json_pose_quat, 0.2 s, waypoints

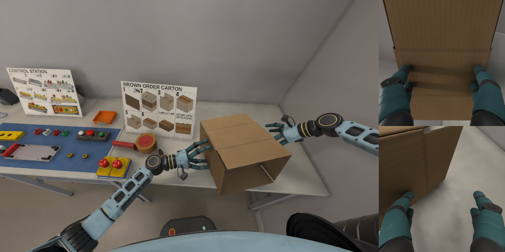R 445 -429 974, 38 48 -79, 78 -62 0, 111, tips 17 -61 133, 19 66 131, -19 66 131, -19 -66 131. L 378 -110 980, 11 -99 -1, -23 -2 -97, 112, tips 19 67 131, 19 -66 131, -19 -66 131, -19 67 131. Base. Head -6 50. Camera 129 -10 1485, 64 -7 -77, -10 -99 0
{"right": {"position": [0.445, -0.429, 0.974], "rotation": [0.140, -0.852, -0.411, -0.292], "gripper": 0.111, "thumb": [0.017, -0.061, 0.133], "index": [0.019, 0.066, 0.131], "middle": [-0.019, 0.066, 0.131], "ring": [-0.019, -0.066, 0.131]}, "left": {"position": [0.378, -0.110, 0.980], "rotation": [0.045, 0.122, -0.699, 0.703], "gripper": 0.112, "thumb": [0.019, 0.067, 0.131], "index": [0.019, -0.066, 0.131], "middle": [-0.019, -0.066, 0.131], "ring": [-0.019, 0.067, 0.131]}, "base": [0.000, 0.000, 0.000], "head": [-0.105, 0.872]}

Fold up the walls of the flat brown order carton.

{"right": {"position": [0.452, -0.425, 0.996], "rotation": [0.146, -0.850, -0.413, -0.293], "gripper": 0.112, "thumb": [0.020, -0.073, 0.128]}, "left": {"position": [0.380, -0.114, 1.005], "rotation": [0.122, 0.203, -0.676, 0.698], "thumb": [0.019, 0.066, 0.131], "ring": [-0.019, 0.066, 0.131]}}
